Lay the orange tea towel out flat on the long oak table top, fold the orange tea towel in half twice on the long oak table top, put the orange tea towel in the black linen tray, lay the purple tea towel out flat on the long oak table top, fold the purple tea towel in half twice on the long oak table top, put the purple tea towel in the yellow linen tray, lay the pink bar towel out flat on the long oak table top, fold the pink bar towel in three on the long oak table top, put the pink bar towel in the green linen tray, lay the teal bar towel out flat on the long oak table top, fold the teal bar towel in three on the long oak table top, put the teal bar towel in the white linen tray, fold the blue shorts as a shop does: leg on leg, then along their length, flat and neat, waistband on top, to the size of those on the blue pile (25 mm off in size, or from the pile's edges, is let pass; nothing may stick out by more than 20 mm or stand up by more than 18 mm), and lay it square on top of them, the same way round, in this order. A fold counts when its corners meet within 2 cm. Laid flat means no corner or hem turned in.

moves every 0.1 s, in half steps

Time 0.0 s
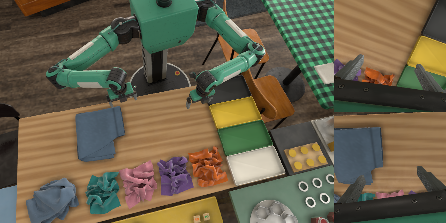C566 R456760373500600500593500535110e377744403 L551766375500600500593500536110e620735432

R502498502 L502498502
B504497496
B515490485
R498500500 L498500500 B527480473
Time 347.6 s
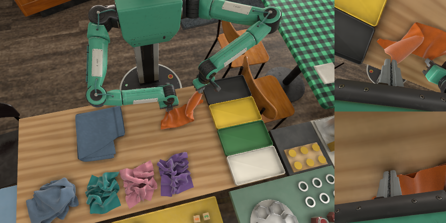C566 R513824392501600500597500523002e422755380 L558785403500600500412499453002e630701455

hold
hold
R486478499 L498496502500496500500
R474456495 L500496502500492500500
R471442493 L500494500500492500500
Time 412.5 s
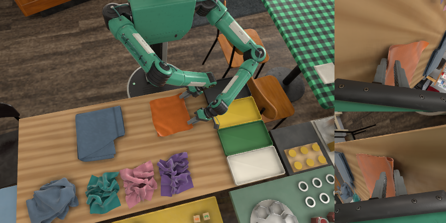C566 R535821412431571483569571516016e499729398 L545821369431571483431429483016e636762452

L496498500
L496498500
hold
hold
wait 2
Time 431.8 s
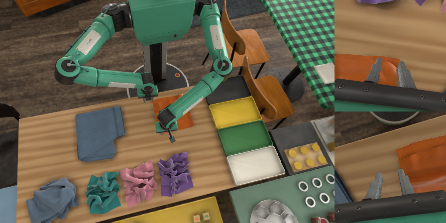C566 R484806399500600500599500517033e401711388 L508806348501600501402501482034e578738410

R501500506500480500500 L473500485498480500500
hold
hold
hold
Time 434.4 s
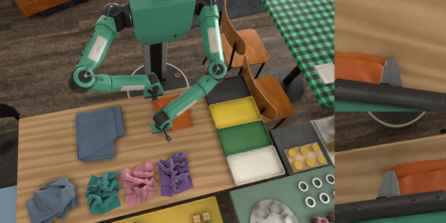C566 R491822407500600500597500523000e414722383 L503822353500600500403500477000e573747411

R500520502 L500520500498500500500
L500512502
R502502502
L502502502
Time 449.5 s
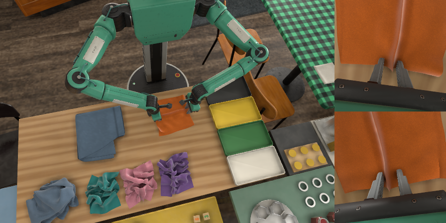C566 R500824380520598505523500403027e406728385 L544824391480598495477500597026e632748440

hold
R498508502500500500497 L500508502500500500497
hold
R500508502500500500497 L500508502500500500497
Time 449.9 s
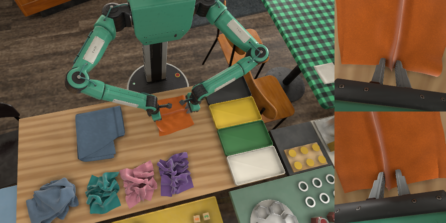C566 R500824380521598505523500403023e406728385 L544824391480598495477500597021e632748440

hold
R498508502500500500497 L500508502500500500497
hold
R498508502500500502497 L500508502500500500497
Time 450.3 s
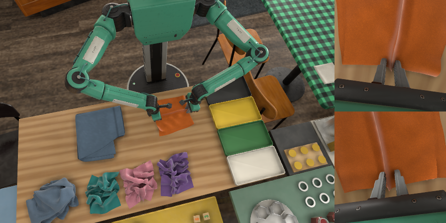C566 R500824380521598505523500403019e406728385 L544824391479598495477500597017e632748440

hold
R500508502500500500497 L502508502500500500497
hold
R498508502500500500497 L500508502500500498497
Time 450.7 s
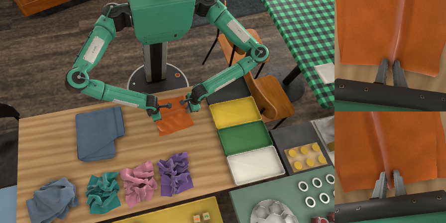C566 R500824380521598504523499403015e406728385 L544824391479598495477500597013e632748440

hold
R500508500500500500497 L500508500500500500497
hold
hold
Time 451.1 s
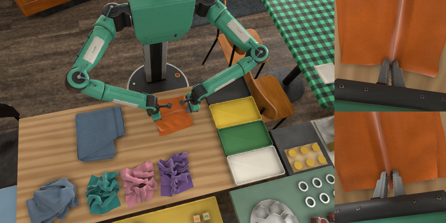C566 R500824380521598505523500403012e406728385 L544824391480598495477500597006e632748440

L502508502500500500497
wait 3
L500508502
L500508502500500500504
hold
hold
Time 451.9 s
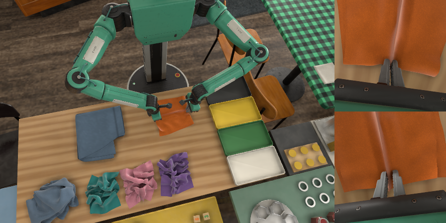C566 R500824380521598505523500403012e406728385 L544824391479598495477500597004e632748440

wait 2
R500500502
R500492502
R500490500500500500497
hold
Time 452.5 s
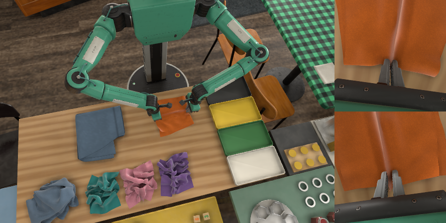C566 R500823380520598505523500403010e406727385 L544824391479598495477500597004e632748440

hold
R500500502500500500497
hold
hold
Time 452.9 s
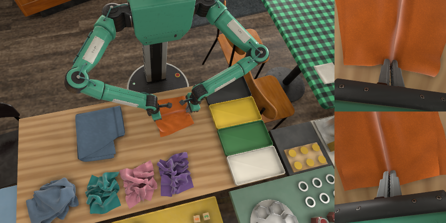C566 R500823380520598505523500403002e406727385 L544824391479598495477500597004e632748440

hold
hold
R500498500500500500508
hold
R500500500
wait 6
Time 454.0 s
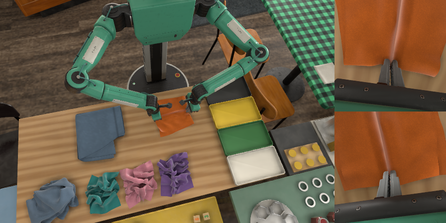C566 R500823380520598505523500403002e406727385 L544824391479598495477500597004e632748440

R494486499500500500540 L500494502500500504500
R490474499500500500540 L500482502497500508500e511490509
R490468501500500500540 L500470502497500512500
R491468505500500500530 L500464502497500512500
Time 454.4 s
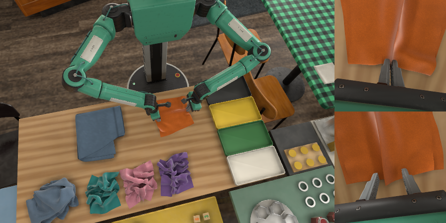C566 R498818379520598505523500403058e403725386 L544820391473596494477500597004e634746442

R490470503 L498464502497500512500
R488472499e489480505 L496464500497500512500
R488474499 L496468500497500512500
R488472501 L496468500497502514500
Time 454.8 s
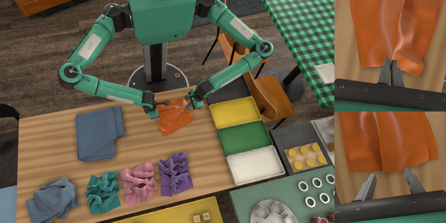C566 R496812379520598505523500403060e400721387 L543813391465593492477500597004e638745446

R488472501 L498468500497500514500
R488476499 L498470500497500512500
R494484499 L498480500
R498494502 L500492500500500502500
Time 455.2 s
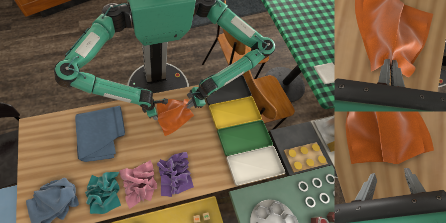C566 R494808379520598505523500403060e397718389 L543808390459591490477500597004e640744449

hold
hold
hold
hold
R516510504500500502497 L502506502501500494500
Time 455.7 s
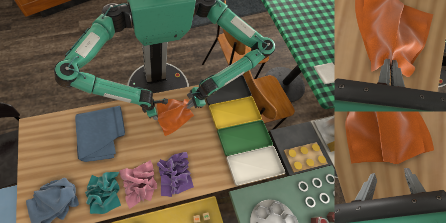C566 R494808379520598505523500403060e397718389 L543808390459591490477500597004e640744449

R532520505497500506500 L506512503503500488500
R539524508497500506500 L508516503504500484500
R537524508497500506500 L510516503504500484500
R535524508497500506500 L508514503504500484500
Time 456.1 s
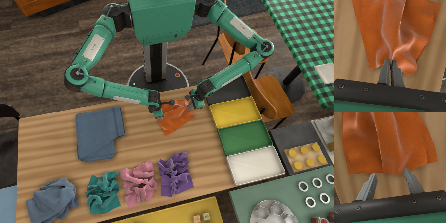C566 R502814380516599504524500403057e407721385 L545812390469595493477500597004e638743445

R533522507499500506500 L506512503504500484500
R522514506500500504503 L504508502
hold
R500498502
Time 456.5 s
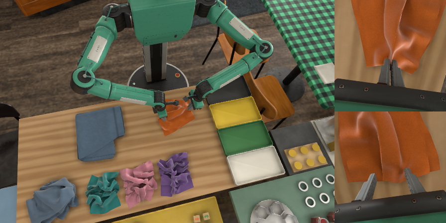C566 R506816380513599504523500403060e414722382 L545813390475597494477500597004e636743443

R500498502500500500497
R500498502
hold
hold
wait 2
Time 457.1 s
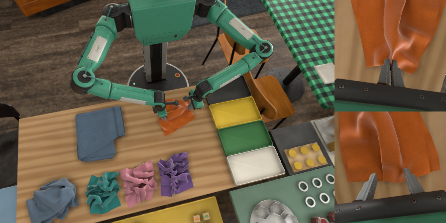C566 R506816381513599504523500403057e414722382 L545813391475597494477500597004e636743443

R498498502498500500503
hold
R498498502500500500497
hold
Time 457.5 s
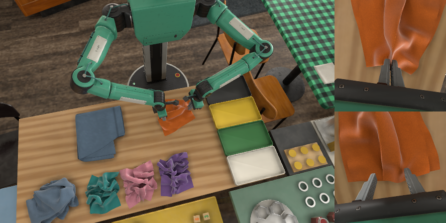C566 R506816381513599503523500403057e414722383 L545813391475597494477500597004e636743443

hold
hold
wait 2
R500508502e504502498
R500520500500500500503e508508497 Le496494496
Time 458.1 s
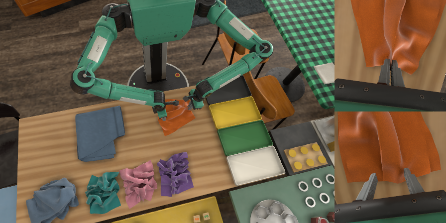C566 R506818381513599503523500403058e414722382 L545813391475597494477500597004e636743443

R500526500
R502526502500500500497
R502526502
R502522500
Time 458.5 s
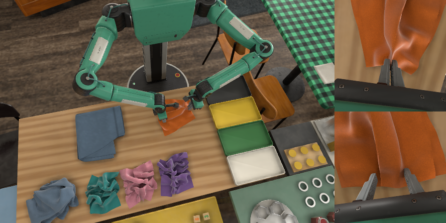C566 R506823380513599504523500403057e416725382 L545813391475597494477500597004e636742443

R500514502
R500504504498500500497
hold
hold
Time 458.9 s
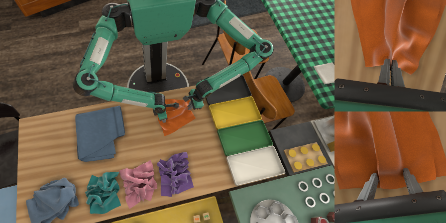C566 R506824380513599503523500403054e417726382 L545813391475597494477500597004e636742443

R500504500500500498540
R500504496500500498540
R500504496500502500540
R500504498500502500524
